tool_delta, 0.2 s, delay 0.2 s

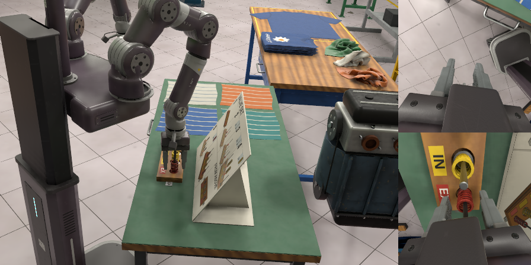R -36 861 1237, 1 100 0, 99 -1 13, 52. L -278 733 1825, 9 100 1, 14 0 -99, 36. Base. Camera 1732, 3 51 86, 100 -6 0

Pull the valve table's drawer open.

R499500498500500500500 L500501501500500499500 B500500500
